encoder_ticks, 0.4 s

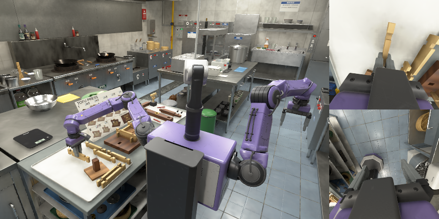R joints 153 -8 -29 77 49 -99 4, 528 -363 298, 0 0 -100, 0 -100 0, 94. L joints 114 48 -95 103 103 -88 -31, -40 668 54, 0 0 -100, 100 5 0, 11. Torso joints 681. Base. Camera -628 -271 805, 78 47 -42, 52 -85 2
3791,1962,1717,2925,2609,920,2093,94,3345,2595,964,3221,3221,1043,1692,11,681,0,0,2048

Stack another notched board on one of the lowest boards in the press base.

3790,1963,1717,2924,2610,919,2094,94,3363,2546,894,3233,3213,969,1709,0,680,0,0,2048
